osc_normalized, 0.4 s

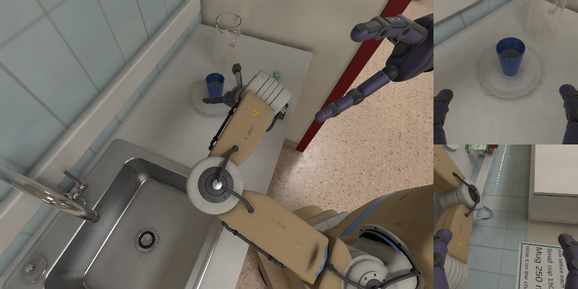R 261 274 1428, 0 99 -16, 0 16 99, 126, tips 0 -74 146, 0 74 147. L 576 286 1092, 75 0 -66, 0 -100 0, 126, tips 0 75 146, 0 -74 147. Camera 124 495 1636, 46 -17 -87, -37 -93 -1

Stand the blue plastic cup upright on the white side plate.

done
